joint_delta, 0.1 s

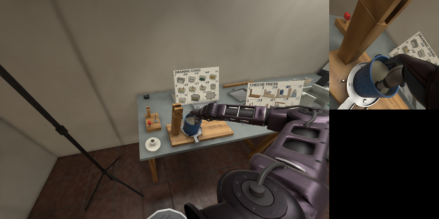R joints 64 91 -88 110 -132 38 -133, 427 -429 127, 2 -8 -100, 99 -10 3, 70, tips 18 8 107, 18 92 103, 2 89 107, -12 87 103, -15 27 58. Torso joints 759. Base. Head -30 42. Camera 124 -47 637, 64 -37 -67, -50 -87 0

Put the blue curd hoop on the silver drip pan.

R495497497498488495510510t506462486i501510495m498514495r497513495l500500500 B500500500
